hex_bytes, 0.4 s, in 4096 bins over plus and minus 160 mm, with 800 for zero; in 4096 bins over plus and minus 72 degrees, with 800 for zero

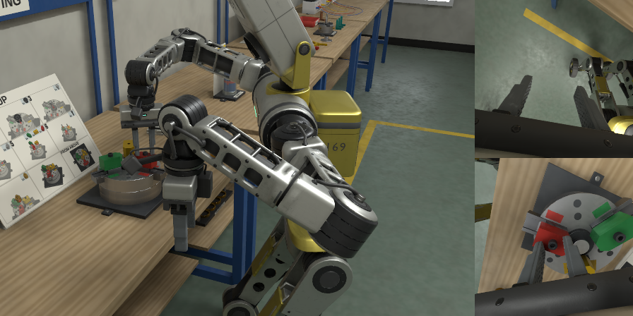R -231 583 1275, 0 100 0, -97 0 -25, 27. L -78 504 768, 0 100 0, 10 0 100, 62. Base. Camera 725, 1 43 90, 100 -2 0

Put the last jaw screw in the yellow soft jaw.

7D17F77B57FF8007D7BEF80080080080080080070C800800800
